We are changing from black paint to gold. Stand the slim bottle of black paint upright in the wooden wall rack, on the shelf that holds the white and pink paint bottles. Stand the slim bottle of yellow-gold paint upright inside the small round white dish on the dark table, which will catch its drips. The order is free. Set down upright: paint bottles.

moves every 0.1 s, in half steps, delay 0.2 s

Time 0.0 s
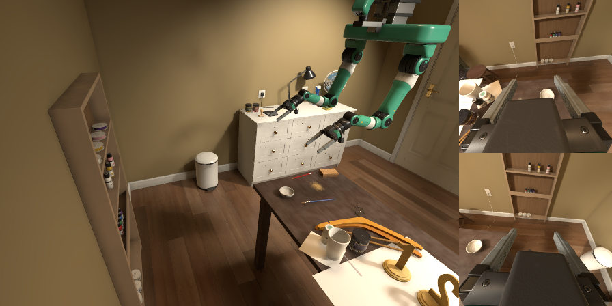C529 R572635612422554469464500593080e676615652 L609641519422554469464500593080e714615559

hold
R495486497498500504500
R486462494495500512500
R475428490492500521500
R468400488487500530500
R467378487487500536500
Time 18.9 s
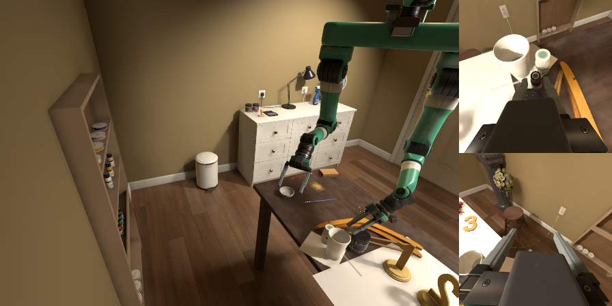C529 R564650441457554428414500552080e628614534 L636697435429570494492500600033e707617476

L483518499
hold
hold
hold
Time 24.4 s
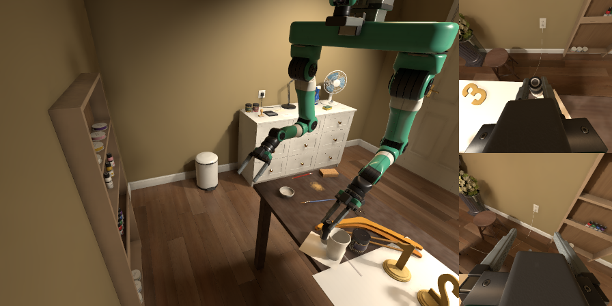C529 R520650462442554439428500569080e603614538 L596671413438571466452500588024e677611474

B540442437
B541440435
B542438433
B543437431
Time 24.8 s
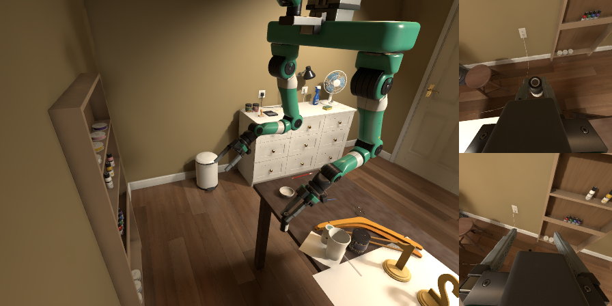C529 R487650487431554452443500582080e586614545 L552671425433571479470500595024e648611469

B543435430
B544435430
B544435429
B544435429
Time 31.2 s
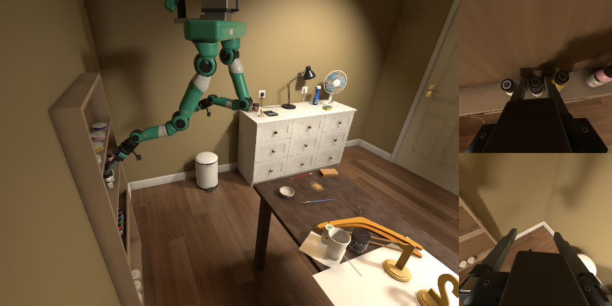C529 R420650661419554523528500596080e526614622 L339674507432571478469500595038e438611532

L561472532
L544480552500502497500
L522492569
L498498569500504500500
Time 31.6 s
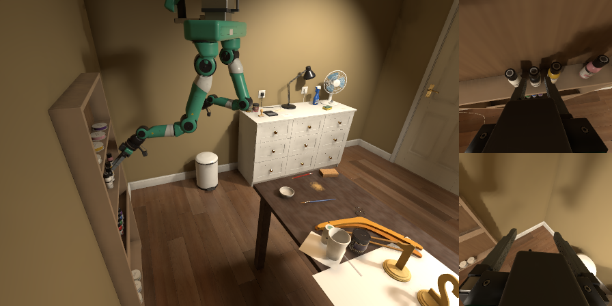C529 R420650661420554524528500596080e526614622 L348670511433571478469500595038e448615534

L490502558
L490504533
hold
hold
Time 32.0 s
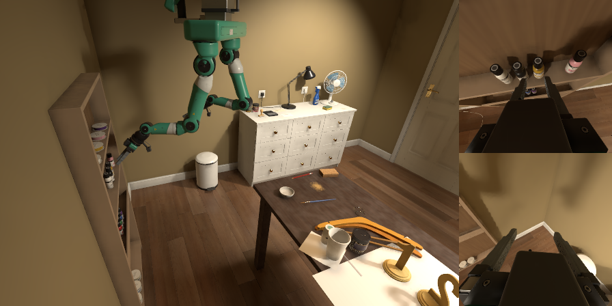C529 R420650661419554524528500596080e526614622 L349669523432571479471500596038e451616537

hold
hold
L483496496
L468496491
L448498487
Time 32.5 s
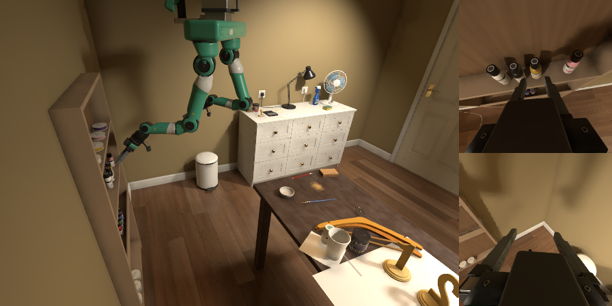C529 R420650661419554523528500596080e526614622 L348669524432571480471500596038e450616538

L443506484
L447516486
L457524488
L471526491
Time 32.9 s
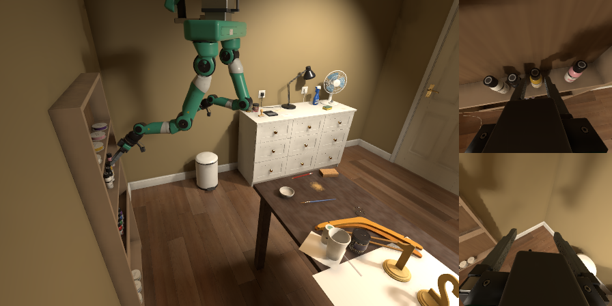C529 R420650661419554523528500596080e526614622 L339670521432571480471500596038e442613537

L479522495
L487514498
hold
hold
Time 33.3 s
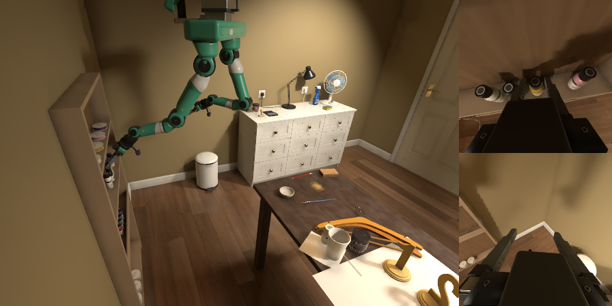C529 R420650661419554523528500596080e526614622 L334674520432571480471500596038e433609536

hold
L500500500500500500462
hold
hold
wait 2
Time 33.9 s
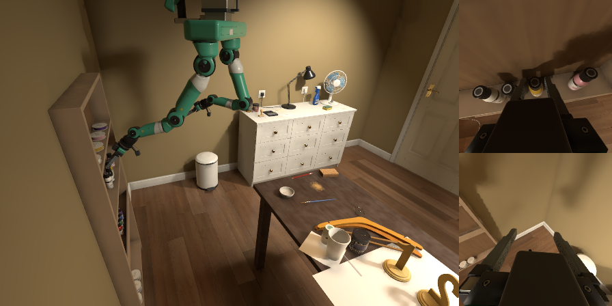C529 R420650661419554523528500596080e526614622 L333674520432571480471500596037e432608536

hold
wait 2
L514488504
L535478509
L573480518
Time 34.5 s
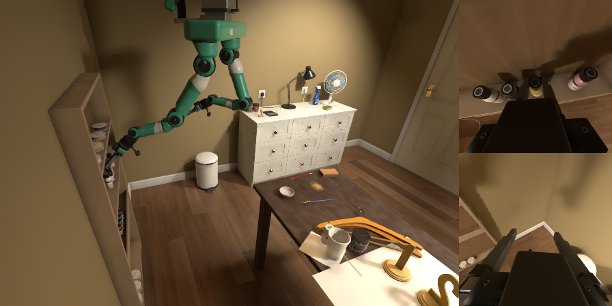C529 R420650661419554523528500596080e526614622 L333674520432571480471500596024e432608536

L602490527
L625498528500498500500
L630500523500494500500
L632502516500492500500
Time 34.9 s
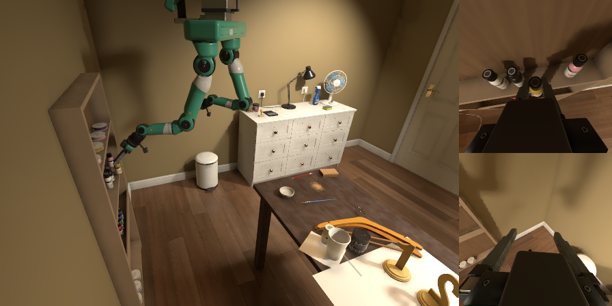C529 R420650661420554524528500596080e526614622 L347671523433571480471500596024e445615537

L634504514500492500500
L632504513500492500500
L628504511500492500500
L604502509500492500500
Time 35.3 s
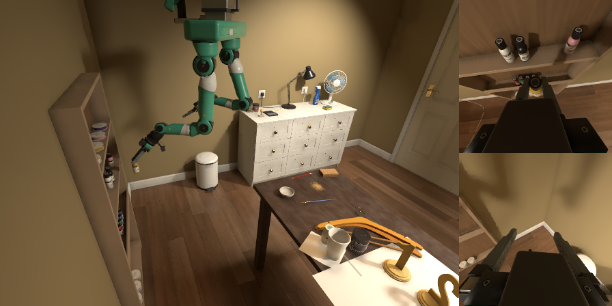C529 R420650661419554524528500596080e526614622 L370671527434571477467500594024e469619538

L579502507
L544500504
hold
L503500500
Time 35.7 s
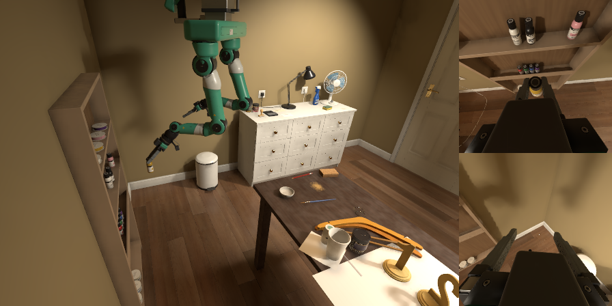C529 R420650661419554523528500596080e526614622 L388672528434571474463500593024e487618535

hold
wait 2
B496499505
B489496513
B481492524
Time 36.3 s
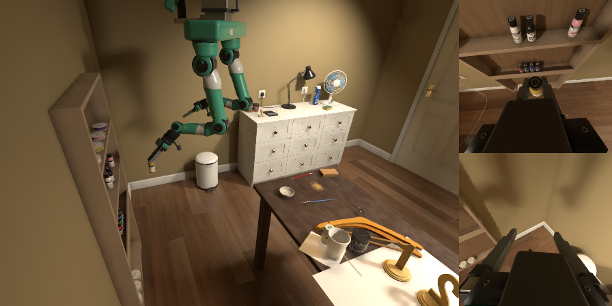C529 R420650661419554523528500596080e526614622 L389672529435571474463500593024e489617535

B473489534
B466486543
B459482552
B453479560
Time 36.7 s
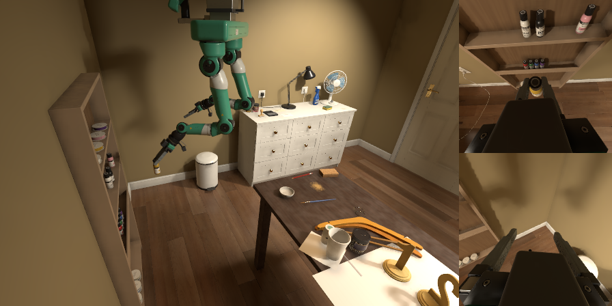C529 R423650658418554519522500597080e531614625 L400672524436571470458500591024e499617536

B447477567
B443475573
L501500501499498501500 B440472578
B437470581
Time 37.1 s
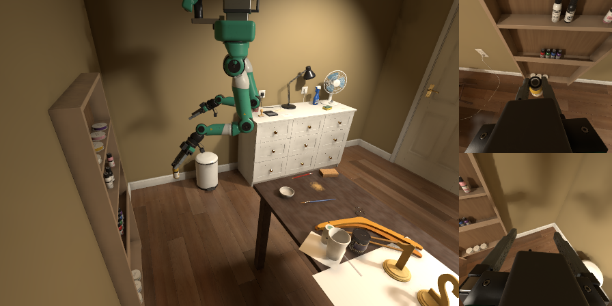C529 R432650649416554505506500600080e544614635 L432672513442571460444500583024e527617542

B435469584
B433469586
L500500500 B433469586
B434469585
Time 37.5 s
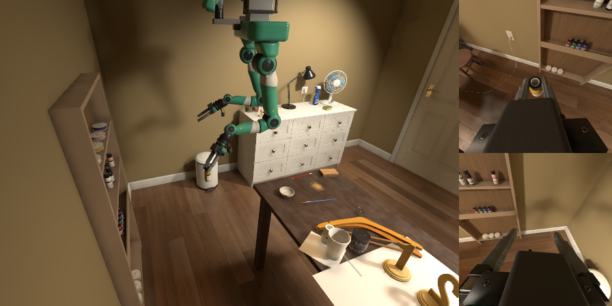C529 R447650641417554486483500599080e559614653 L477672509453571447426500567024e564617558

L500500500500500500500 B436470583
B439472579
B443474574
B447476569
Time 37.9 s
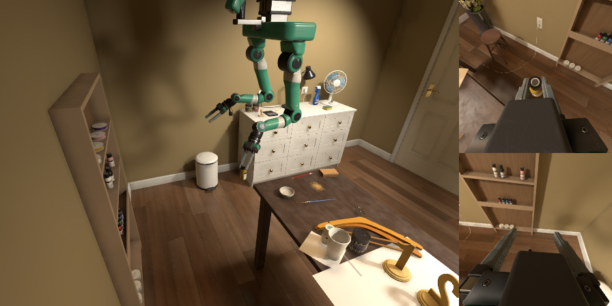C529 R464650636423554466460500592080e570614675 L526672515467571438412500547024e598617584

B451478563
B457481555
B464485546
B471488537
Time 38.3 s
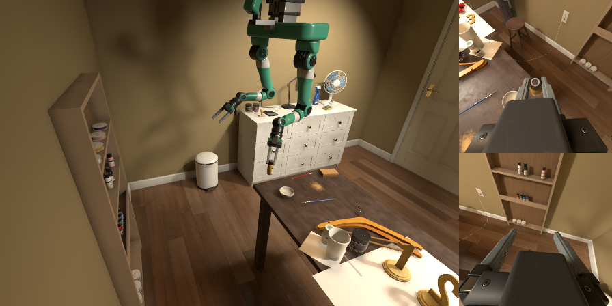C529 R478650635432554452442500582080e574614694 L563672529480571432404500529024e620617611

B479491527
B487496517
hold
hold
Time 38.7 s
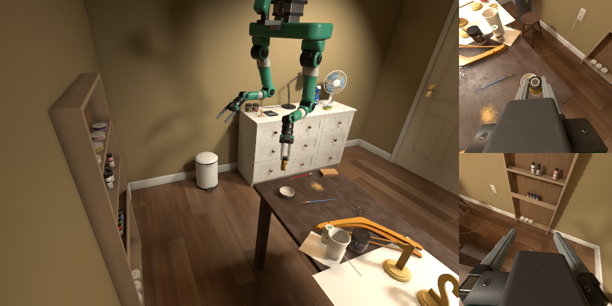C529 R487650636438555444433500575080e575614705 L583672540487571430402500518024e630617628

hold
hold
L500500500
hold
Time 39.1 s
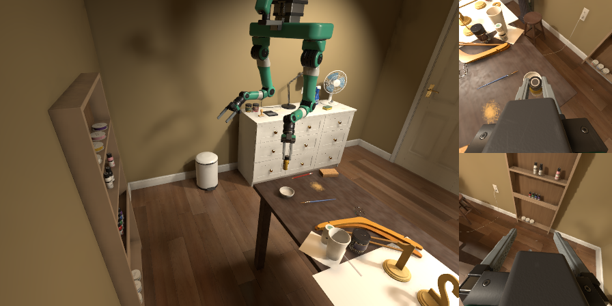C529 R487650635438554443432500574080e575614706 L585672540488571430401500516024e631617629

hold
L502512485
L503528468
L506550444
L508564428
